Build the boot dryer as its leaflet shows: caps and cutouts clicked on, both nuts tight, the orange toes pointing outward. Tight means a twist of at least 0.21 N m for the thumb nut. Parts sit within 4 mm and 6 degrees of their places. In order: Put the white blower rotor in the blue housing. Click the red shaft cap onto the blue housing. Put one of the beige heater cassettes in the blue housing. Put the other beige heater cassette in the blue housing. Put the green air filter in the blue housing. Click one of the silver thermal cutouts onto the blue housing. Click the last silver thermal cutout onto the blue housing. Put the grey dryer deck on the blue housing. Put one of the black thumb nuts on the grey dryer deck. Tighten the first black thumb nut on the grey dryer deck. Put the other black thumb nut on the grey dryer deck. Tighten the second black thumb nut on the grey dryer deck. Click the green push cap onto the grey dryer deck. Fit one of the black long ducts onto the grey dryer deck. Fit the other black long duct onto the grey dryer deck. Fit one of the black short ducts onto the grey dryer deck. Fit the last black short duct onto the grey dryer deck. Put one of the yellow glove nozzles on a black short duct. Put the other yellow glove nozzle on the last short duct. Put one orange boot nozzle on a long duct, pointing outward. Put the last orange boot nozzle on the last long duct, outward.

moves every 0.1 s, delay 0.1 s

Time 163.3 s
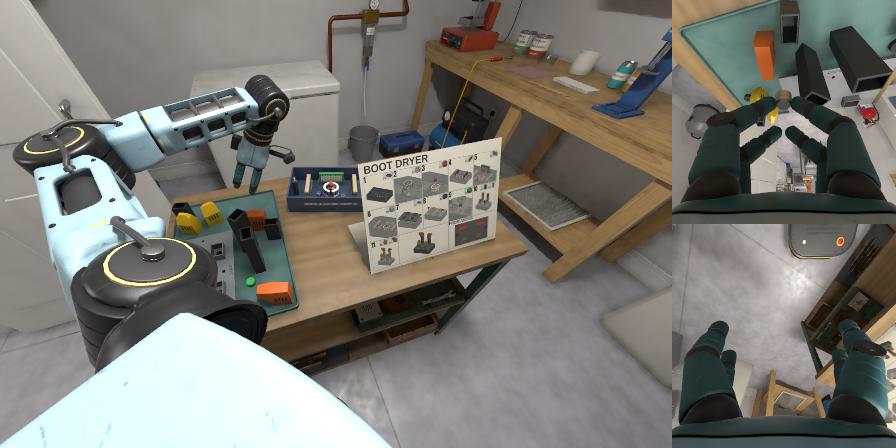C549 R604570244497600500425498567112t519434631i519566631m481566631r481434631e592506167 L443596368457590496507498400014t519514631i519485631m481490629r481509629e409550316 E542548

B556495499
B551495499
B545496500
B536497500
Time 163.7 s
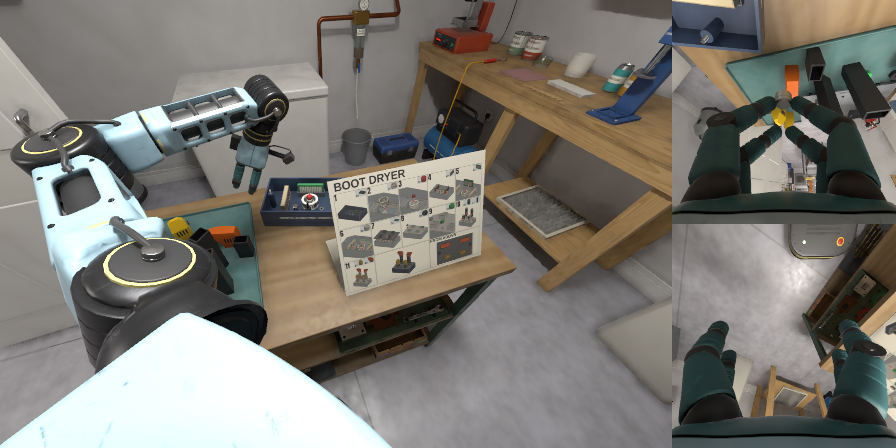C549 R604570244497600500425498566112t519434631i519566631m481566631r481434631e592506166 L443596368457590495507498400014t519514631i519485631m481490629r481509629e409550316 E542548

B528498500
B518498500
B508499500
hold
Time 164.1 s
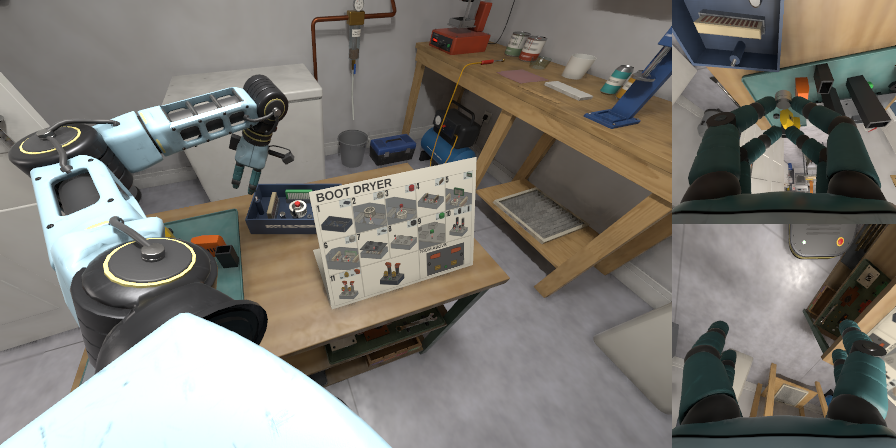C549 R604570244497600500425498566112t519434631i519566631m481566631r481434631e593506167 L443596368457590495507498400014t519514631i519485631m481490629r481509629e410549316 E542548

hold
hold
hold
hold
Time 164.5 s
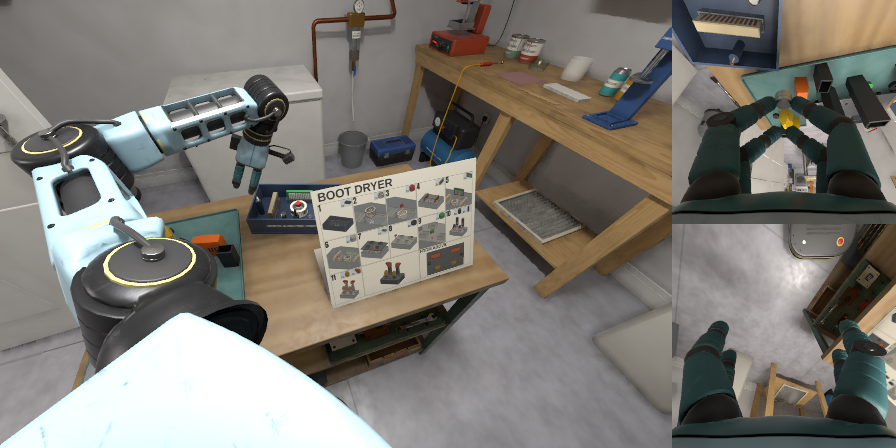C549 R604570244498600500425498567112t519434631i519566631m481566631r481434631e595506169 L443596368457590496507499400014t519514631i519485631m481490629r481509629e412550318 E542548

hold
hold
hold
L505502500500499500500
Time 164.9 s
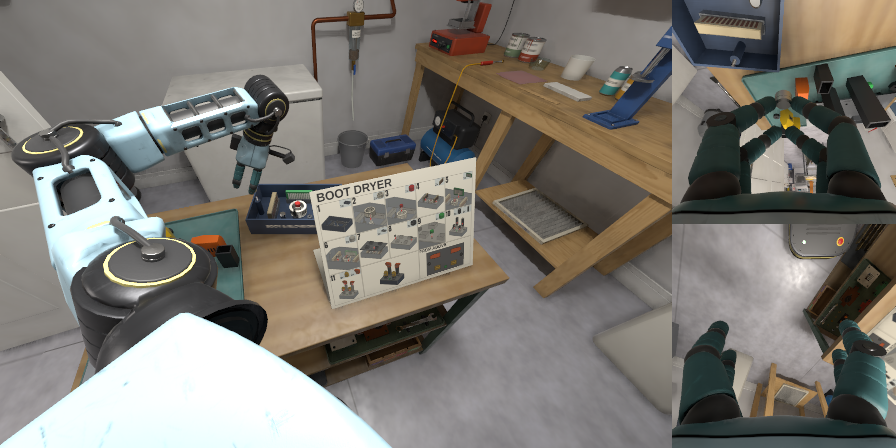C549 R604570244497600500425498567112t519434631i519566631m481566631r481434631e594506169 L443596368457590496507498400014t519514631i519485631m481490629r481509629e411550318 E542548

L512506503500497500500
L522510506500496500500
L528514508500494500500
L533515510501493500500
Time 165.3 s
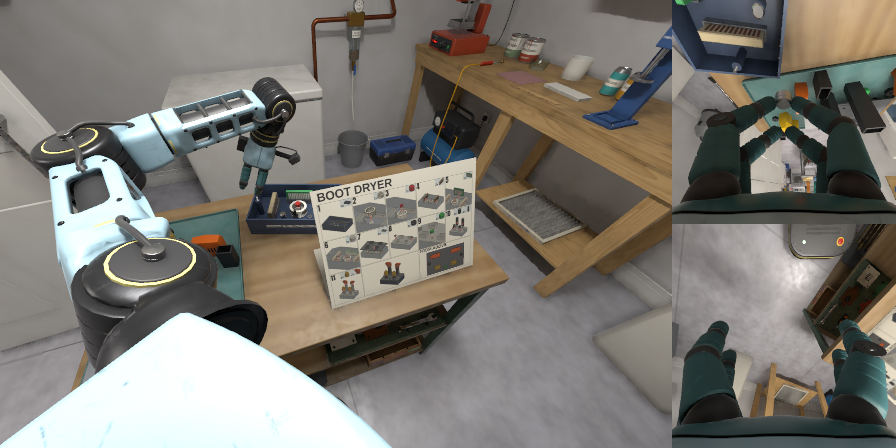C549 R604570244497600500425498567112t519434631i519566631m481566631r481434631e594506169 L447598369457590494510498401014t519514631i519485631m481490629r481509629e414551320 E542548

L535516511501493500500
L536516511501493500500
L536517511501493500500e533513519
L535517511501493500500
